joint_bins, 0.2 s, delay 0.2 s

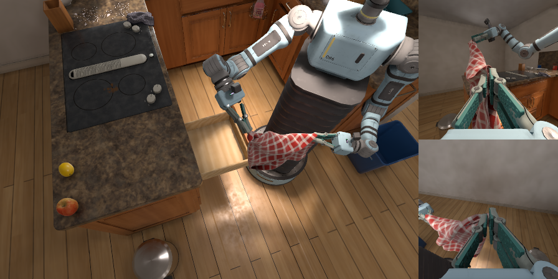R joints 50 33 88 84 -91 145, 533 -217 1299, 48 77 -43, 85 -53 0, 3. L joints -4 9 107 104 -66 100, 365 36 1146, 33 -93 17, -94 -34 0, 3. Torso joints 503. Camera 923 -159 1970, -39 -20 -90, -45 89 0

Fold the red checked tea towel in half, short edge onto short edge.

153 125 121 125 114 140 12 135 134 155 118 137 163 0 128
